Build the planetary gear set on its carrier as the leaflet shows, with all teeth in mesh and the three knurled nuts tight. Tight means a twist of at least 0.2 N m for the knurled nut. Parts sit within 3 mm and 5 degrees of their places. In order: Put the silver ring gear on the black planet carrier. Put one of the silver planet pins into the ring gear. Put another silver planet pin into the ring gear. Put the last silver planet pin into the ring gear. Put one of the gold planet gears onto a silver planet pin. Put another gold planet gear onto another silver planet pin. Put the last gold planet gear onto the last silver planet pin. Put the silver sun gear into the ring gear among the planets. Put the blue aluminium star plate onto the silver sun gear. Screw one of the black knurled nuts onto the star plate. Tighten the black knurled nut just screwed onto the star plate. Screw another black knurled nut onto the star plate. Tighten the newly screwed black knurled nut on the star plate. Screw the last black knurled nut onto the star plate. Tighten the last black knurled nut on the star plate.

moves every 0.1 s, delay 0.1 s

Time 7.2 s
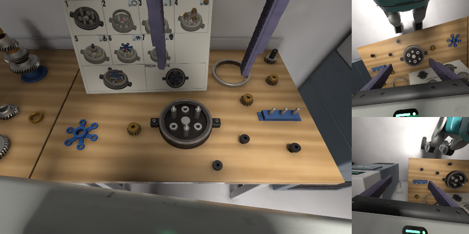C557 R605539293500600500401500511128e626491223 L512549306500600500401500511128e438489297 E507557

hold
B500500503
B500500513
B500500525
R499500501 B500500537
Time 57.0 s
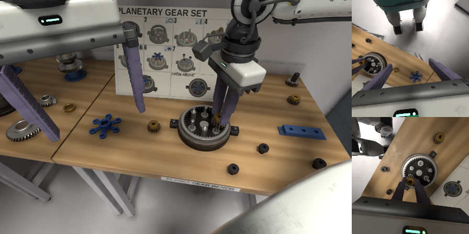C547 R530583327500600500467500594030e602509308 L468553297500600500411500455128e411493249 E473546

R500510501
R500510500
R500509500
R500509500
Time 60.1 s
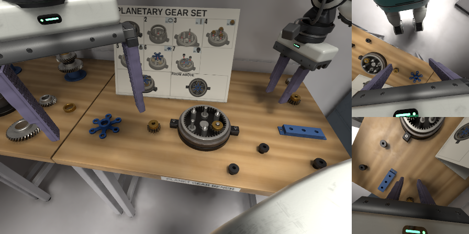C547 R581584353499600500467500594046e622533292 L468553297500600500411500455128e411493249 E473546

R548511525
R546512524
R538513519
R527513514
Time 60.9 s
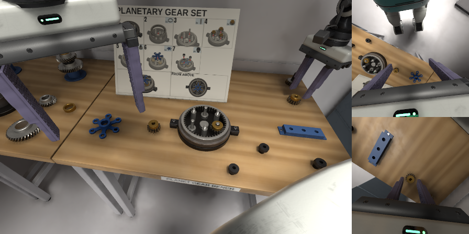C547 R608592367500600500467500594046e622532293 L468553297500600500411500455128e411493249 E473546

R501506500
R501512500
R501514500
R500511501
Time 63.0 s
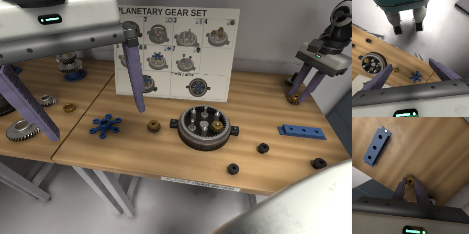C547 R608596367500600500467500594030e622533293 L468553297500600500411500455128e411493249 E473546

R460477489
R453481488e497494506
R451486487
R451490486
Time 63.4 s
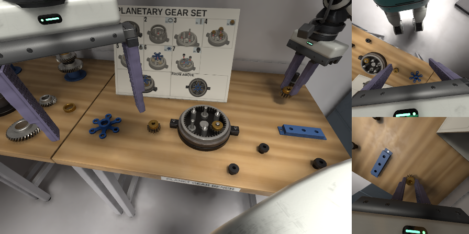C547 R592586363501600501467499594030e621530294 L468553297500600500411500455128e411493249 E473546

R450490487
R449492487
R449494487
R450495486
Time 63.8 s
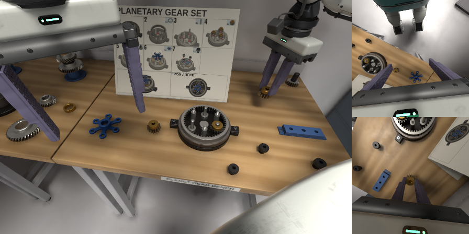C547 R570582357501600501467500594030e617524299 L468553297500600500411500455128e411493249 E473546

R450496486
R449497486e477481517
R449498487e473482518
R449499487e471482517
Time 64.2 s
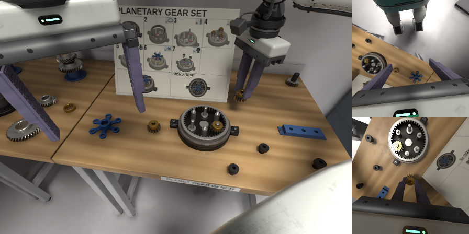C547 R548581351501600501467500594030e608515305 L468553297500600500411500455128e411493249 E473546

R451500487e469483516
R459502490e473487513
R470503493e479492510
R484503496
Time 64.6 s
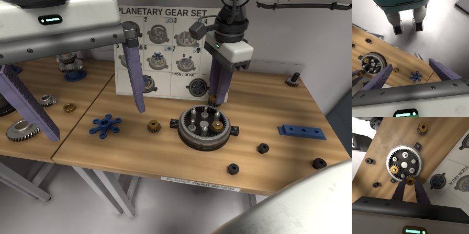C547 R528581345501600501467500594030e595507312 L468553297500600500411500455128e411493249 E473546

R495501499
hold
hold
R500501501
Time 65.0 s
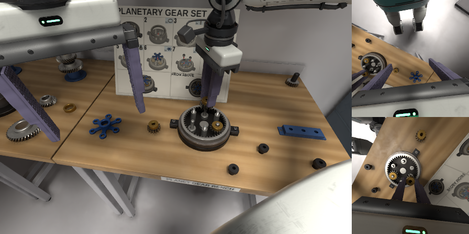C547 R524582344500600500467500594030e592506314 L468553297500600500411500455128e411493249 E473546

R500504501
R500508501
R500510500500499500500e498499500
R500510500e498496499
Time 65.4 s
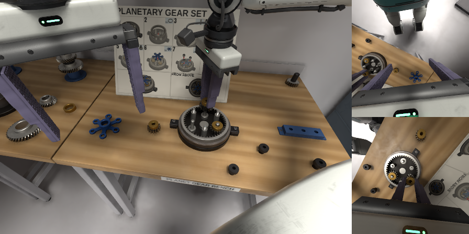C547 R524584344500600500467500594030e592507314 L468553297500600500411500455128e411493249 E473546

R500509500500500500500e498497500
R500508500
R500509500
R500509500
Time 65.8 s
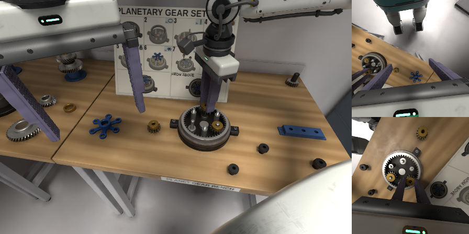C547 R524588344500600500466500594030e591506314 L468553297500600500411500455128e411493249 E473546

R500508500
R500505500
hold
hold
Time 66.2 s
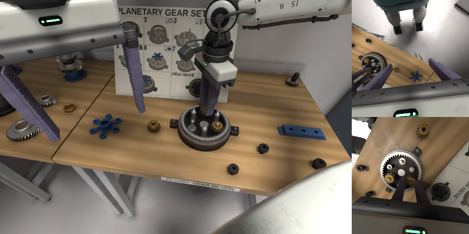C547 R524592344500600500466500594030e591507315 L468553297500600500411500455128e411493249 E473546

R500501500500500500510
R500501500500500500508
hold
hold
hold
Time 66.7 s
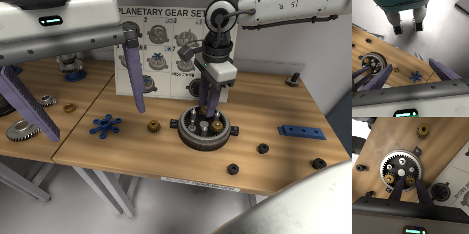C547 R524592344500600500466500594038e591507315 L468553297500600500411500455128e411493249 E473546

hold
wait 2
R500487500
R500474500
R499470500
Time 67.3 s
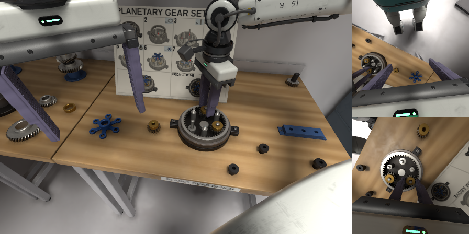C547 R524590344500600500466500594038e591506314 L468553297500600500411500455128e411493249 E473546

R500474500
R500484500
hold
hold
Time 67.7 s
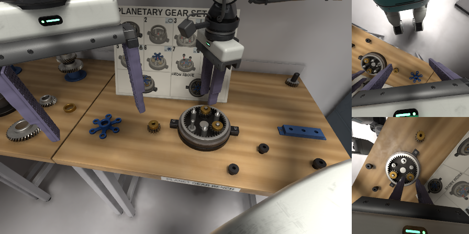C547 R524579344500600500466500594038e591503312 L468553297500600500411500455128e411493249 E473546

hold
hold
B502500501
B510500510
B524501524
